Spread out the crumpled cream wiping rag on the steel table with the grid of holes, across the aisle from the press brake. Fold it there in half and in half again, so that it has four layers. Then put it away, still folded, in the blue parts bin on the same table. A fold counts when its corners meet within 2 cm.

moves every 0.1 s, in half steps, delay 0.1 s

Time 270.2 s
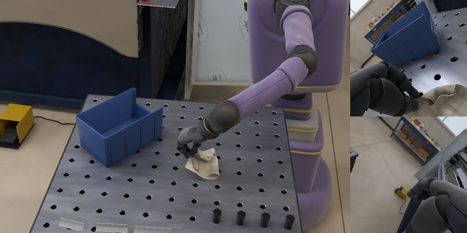C537 R529668695499600500402499517083t517489604i526592607m507592607e551648763 L516735517500600500597500475000t517468607i526457607m507457607e596675549

L537428495
L539428495
L541428493
L542428492500502500500e527498503
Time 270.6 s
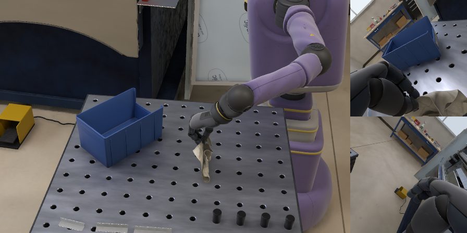C537 R529668695499600500402499517083t517489604i526592607m507592607e551648763 L523720515500600500597500475000t517467607i526457607m507457607e605673549

L545428492e524498503
L535448494e513498501
hold
hold
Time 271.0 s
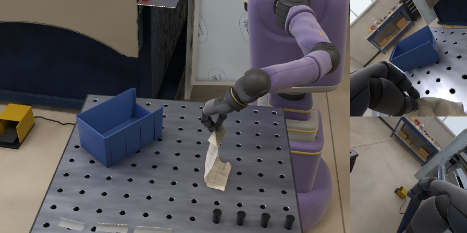C537 R529668695499600500402499517083t517489604i526592607m507592607e551648763 L531708514500600500597500475000t517467607i526457607m507457607e610672549

hold
hold
hold
hold
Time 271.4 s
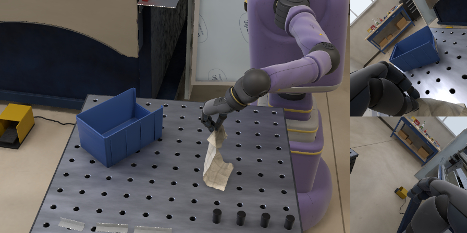C537 R529668695499600500401499517083t517489604i526592607m507592607e551648763 L531708513500600500597500475000t517467607i526457607m507457607e610672549

hold
hold
hold
hold
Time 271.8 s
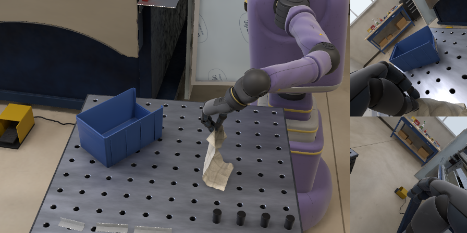C537 R529668695499600500401499517083t517489604i526592607m507592607e551648763 L531708513500600500597500475000t517467607i526457607m507457607e610672549

hold
hold
hold
L507458501
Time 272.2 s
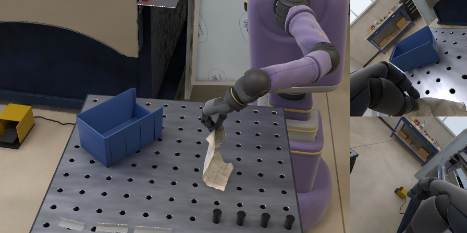C537 R529668695499600500401499517083t517489604i526592607m507592607e551648763 L531708513500600500597500475000t517467607i526457607m507457607e610672549

L513422501
L520414502
L528424501
L551448500500498500500
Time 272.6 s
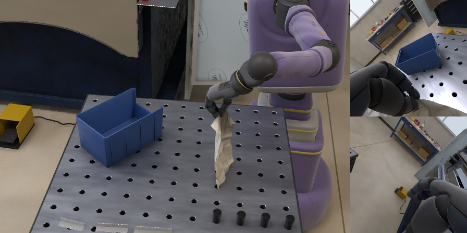C537 R529668695499600500402499517083t517489604i526592607m507592607e551648763 L533694513500600500597500475000t517467607i526457607m507457607e610670549

L573472495500496500500
L590486494502496501500
L596494494502494501500
L599498494500494500500
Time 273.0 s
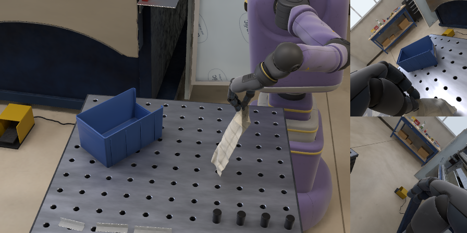C537 R530668695499600500402499517083t517489604i526592607m507592607e551648763 L550689512500600500597500478000t517467607i526457607m507457607e620669551

L599500494500496500500
L599498494500496500500
L590498494500494500500
L557496499
